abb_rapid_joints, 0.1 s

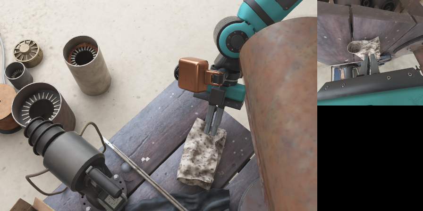R joints 57 46 71 51 34 -71, 745 -867 648, 68 -24 -69, 36 93 3, 5. Camera 1113 -912 1555, -43 -8 -90, 0 100 -9
MoveAbsJ [56.8,46.2,70.8,51.2,34.3,-71.5], vmax, fine, tool0;
g_MoveTo 5.0;

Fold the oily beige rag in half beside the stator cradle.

MoveAbsJ [56.4,45.5,72.6,51.0,31.4,-69.3], vmax, fine, tool0;
g_MoveTo 7.5;
